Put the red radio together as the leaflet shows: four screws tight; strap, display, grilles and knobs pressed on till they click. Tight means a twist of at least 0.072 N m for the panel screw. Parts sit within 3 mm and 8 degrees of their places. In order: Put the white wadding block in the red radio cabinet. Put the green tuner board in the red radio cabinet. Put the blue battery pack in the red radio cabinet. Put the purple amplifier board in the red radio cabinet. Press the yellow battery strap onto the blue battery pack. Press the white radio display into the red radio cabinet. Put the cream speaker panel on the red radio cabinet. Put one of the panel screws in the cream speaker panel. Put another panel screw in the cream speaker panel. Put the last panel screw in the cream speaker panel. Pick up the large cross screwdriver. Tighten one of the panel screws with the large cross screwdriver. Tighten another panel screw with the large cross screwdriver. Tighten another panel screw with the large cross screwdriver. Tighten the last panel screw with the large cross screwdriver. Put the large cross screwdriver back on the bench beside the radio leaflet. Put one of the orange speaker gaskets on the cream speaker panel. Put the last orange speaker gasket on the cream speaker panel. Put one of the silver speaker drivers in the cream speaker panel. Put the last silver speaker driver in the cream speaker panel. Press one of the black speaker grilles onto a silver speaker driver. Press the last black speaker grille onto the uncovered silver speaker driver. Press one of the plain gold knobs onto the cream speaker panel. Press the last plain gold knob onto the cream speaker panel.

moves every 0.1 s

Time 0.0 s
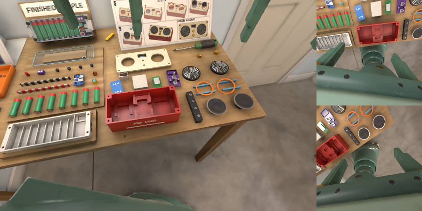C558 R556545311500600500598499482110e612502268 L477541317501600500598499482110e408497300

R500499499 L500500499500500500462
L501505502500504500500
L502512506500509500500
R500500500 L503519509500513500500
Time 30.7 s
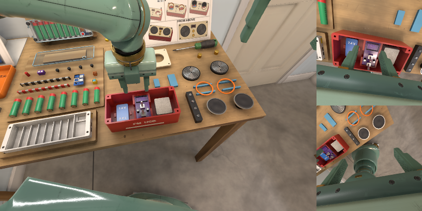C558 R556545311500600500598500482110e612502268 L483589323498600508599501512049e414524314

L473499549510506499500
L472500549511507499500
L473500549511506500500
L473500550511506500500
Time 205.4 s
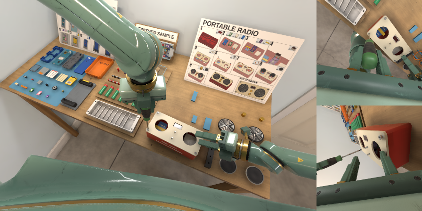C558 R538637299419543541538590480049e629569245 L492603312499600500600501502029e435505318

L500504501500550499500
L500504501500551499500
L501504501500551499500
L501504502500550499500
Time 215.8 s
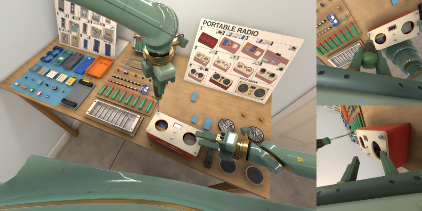C558 R538637299419543541538590480049e629569245 L501601331500600501552501415029e438514321

L499500499500448500500
L499499500500448500500
L500499500500447499500e504492497
L500499500500447499500e499500500
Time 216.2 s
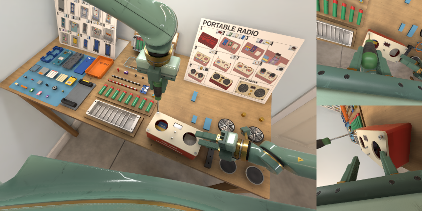C558 R538637299419543541538590480049e629569245 L501601331500600501598500478029e441508319

L499500500500448500500e500500500
L500500500500448500500e500500500
L501500500500451500500e499500500
L500500500500469500500
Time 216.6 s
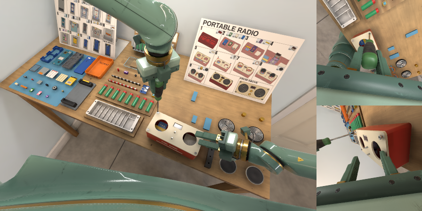C558 R538637299419543541538590480049e629569245 L501601331500600500587500549029e442508319

hold
hold
hold
L501501500
L501502500
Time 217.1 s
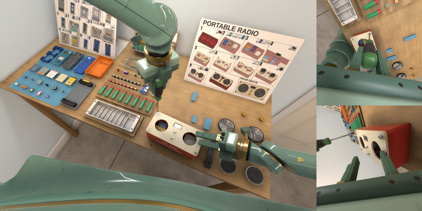C558 R538637299419543541538590480049e630568245 L501601331500600500585500553029e442508319

L501505499
L501507500500503500500
L500505500500521500500
L500503500500542499500
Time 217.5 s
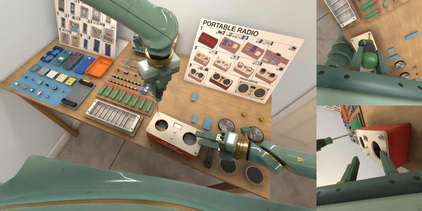C558 R538637299419543541538590480049e629569245 L502603331499600501591500541029e442510320

L499503500500551499500
L499503501499553499500
L500503501499553500500
L500503500500553500500
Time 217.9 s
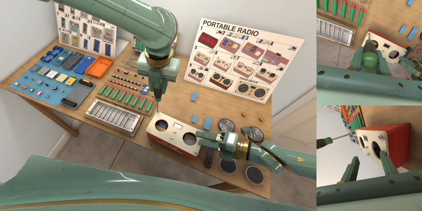C558 R538637299419543541538590480049e630568245 L501603331499600501594501465029e437517322

L500503500500553499500
L500503501499552499500
L500503501499553500500
L501503501500553499500
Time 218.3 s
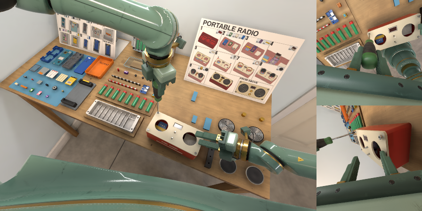C558 R538637299419543541538590480049e630568245 L501603331499600501540501409029e434525323

L501502501500553499500
L501502501500552499500
L501502501500553499500
L501502501500553499500
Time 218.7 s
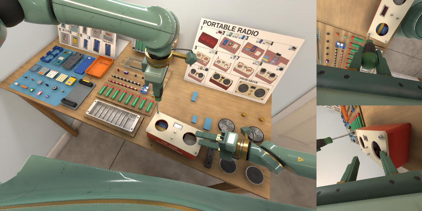C558 R538637299419543541538590480049e630568245 L501603331499600501463500407029e432531324

L502502501500553499500
L502502501500552499500
L502502501500552499500
L502502501500553499500
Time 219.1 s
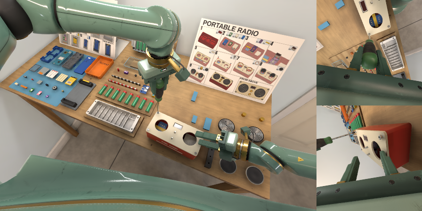C558 R538637299419543541538590480049e630568245 L501603331499600500408499462029e432537324

L502502501500553498500
L501502501500553498500
L502502500500553498500
L502502500500552498500
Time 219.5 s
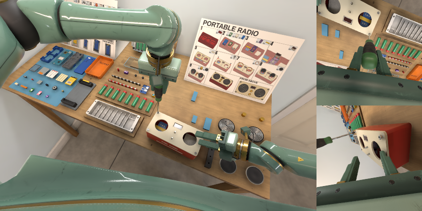C558 R538637299419543541538590480049e630568245 L501603331498600500408499539029e431544323

L502502500500553498500
L502501500500550498500
L502497500501531498500
L502492500501507498500
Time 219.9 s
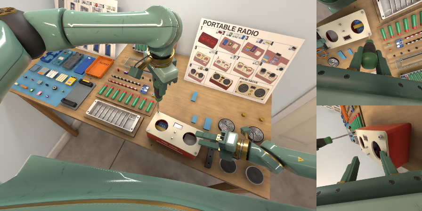C558 R538637299419543541538590480049e630568245 L502603331498600501451499587029e431548323

L501492500500479498500
L499497500499458499500
L499500500500450500500
L500500500500448500500
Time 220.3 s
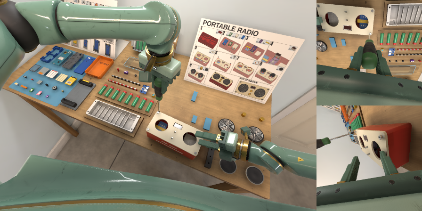C558 R538637299419543541538590480049e630568245 L502601331500600501414500551029e430543323

L500499500500448500500
L500499500500448500500
L500499500500448500500
L500499500500448500500
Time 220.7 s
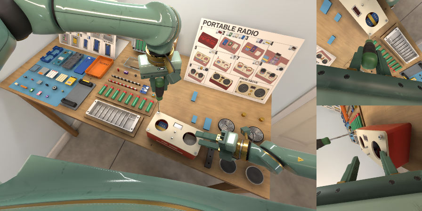C558 R538637299419543541538590480049e629568245 L502601331500600501403500474029e431536324

L500500500500448499500
L499500500500447499500
L499499500499448500500
L500499500499448500500
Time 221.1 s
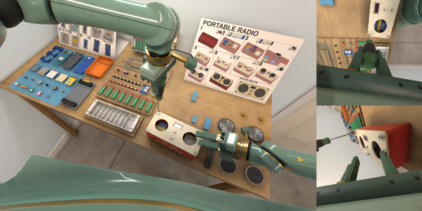C558 R538637299419543541538590480049e630568245 L502601331500600501452501412029e432530323

L500500500500448500500
L499500500500447500500
L499500500500447500500
L499499500500447500500
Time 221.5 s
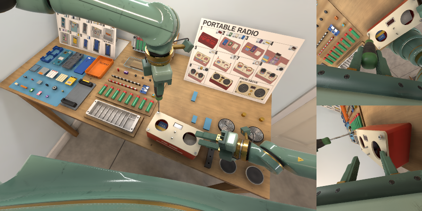C558 R538637299419543541538590480049e630569245 L502601331500600501530501405029e434523323

L500499500500448500500
L500500500500448500500
L499500500500448500500
L499499500500447499500
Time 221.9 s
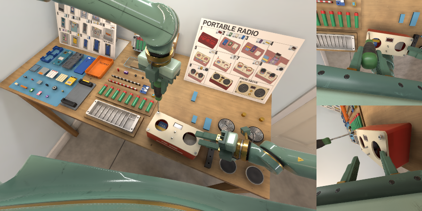C558 R538637299419543541538590480049e629569245 L501601331500600501589501455029e437516321

L500499500500448499500
L499500500500448500500
L499500500500448500500
L500499500500451500500e506489496
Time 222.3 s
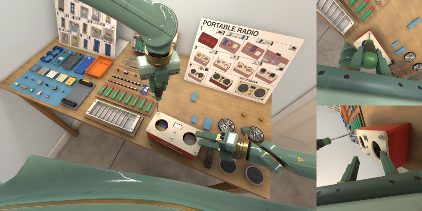C558 R538637299419543541538590480049e629569245 L501601331500600501595500533029e441509319

L500499500500469500500
hold
hold
hold
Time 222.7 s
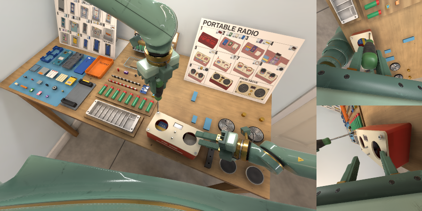C558 R538637299419543541538590480049e630568245 L501601331500600500582500557029e442508319

L501501499500500500500
L501503499
L501506499
L500507500500504500500
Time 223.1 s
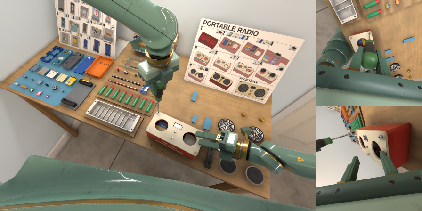C558 R538637299419543541538590480049e630568245 L502603331500600501582499557029e443508319

L500505499500522500500
L499503499499542500500
L499503500499551500500
L499503500499553500500
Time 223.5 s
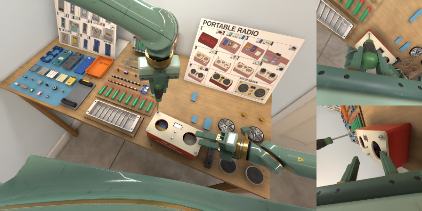C558 R538637299419543541538590480049e630568245 L501603330500600501600500498029e439513321

L499503500499553500500
L499503501499553500500
L499503501499554500500
L499503501499554500500
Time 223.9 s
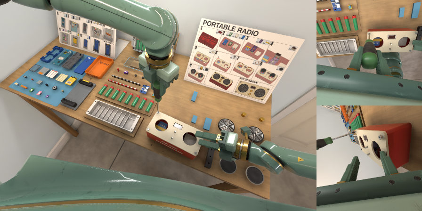C558 R538637299419543541538590480049e630568245 L501603331500600501567501426029e435521323

L500503501499553500500
L500503501500553500500
L500503501500553500500
L500503501500553499500
